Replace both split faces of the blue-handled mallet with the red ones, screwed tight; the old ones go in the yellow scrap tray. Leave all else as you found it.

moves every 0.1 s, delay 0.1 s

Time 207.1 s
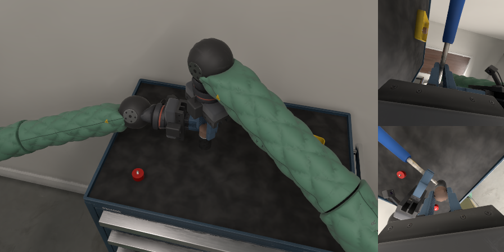C551 R508667380498600500567501426030e582649286 L517674391597500476501400501010e343709395

R498498499501458500500
R499498499501458500500
R499498499500458500500
R498498499500458500500
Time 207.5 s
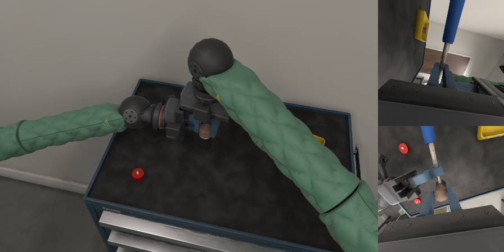C551 R509667380498600499597502477030e582649286 L517674391597501477501400501010e343709395

R498498499500462500500
R498498499500476500500
hold
hold
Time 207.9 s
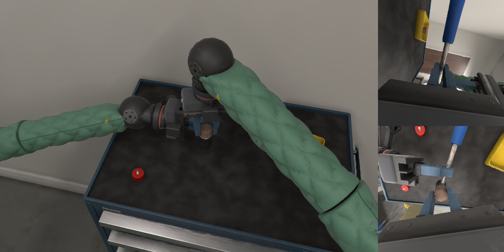C551 R509667380499600499599502513030e582650286 L517674391597500476501400501010e343709395

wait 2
Re499498503
R499497499
Re500494501
hold
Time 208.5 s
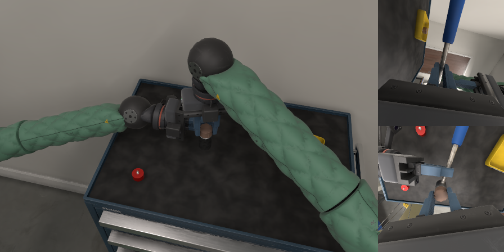C551 R509667380498600499599502513030e582648286 L517674391597500476501400501010e343709395

R498496499e500493501
R498499499e498504504
hold
L499498499
